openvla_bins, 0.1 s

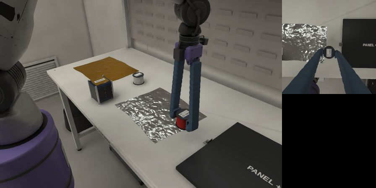R 168 97 834, 5 85 53, 51 44 -74, 72. Camera 626, -6 -85 -52

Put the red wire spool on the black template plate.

139 135 115 128 128 128 74
